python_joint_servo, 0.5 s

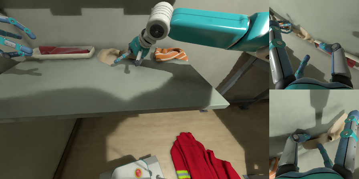R joints 46 34 -52 94 28 -61 42, 581 -122 797, 63 24 -74, 69 27 67, 30, tips 0 -22 123, 96 0 109, 0 22 123, -94 0 110. L joints 31 44 -15 101 76 -67 -27, 539 229 901, 42 -64 -64, -36 53 -77, 40, tips 0 27 123, 96 0 108, 0 -26 123, -96 0 109. Torso joints 408. Base. Head -15 45. Camera 156 -21 1002, 68 -18 -71, -26 -97 0
right.servo_j([0.807, 0.588, -0.906, 1.638, 0.493, -1.059, 0.731])
right.gripper.move(0.030)
right.move_thumb(0.000, -0.022, 0.123)
right.move_index(0.096, 0.000, 0.109)
right.move_middle(0.000, 0.022, 0.123)
right.move_ring(-0.094, 0.000, 0.110)
left.servo_j([0.534, 0.776, -0.262, 1.758, 1.327, -1.173, -0.474])
left.gripper.move(0.040)
left.move_thumb(0.000, 0.027, 0.123)
left.move_index(0.096, 0.000, 0.108)
left.move_middle(0.000, -0.026, 0.123)
left.move_ring(-0.096, 0.000, 0.109)
torso.move(0.408)
base.move(0.000, 0.000, 0.000)
head.move(-0.261, 0.784)

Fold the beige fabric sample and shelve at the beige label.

right.servo_j([0.829, 0.569, -0.905, 1.567, 0.514, -1.022, 0.699])
right.move_ring(-0.097, 0.000, 0.108)
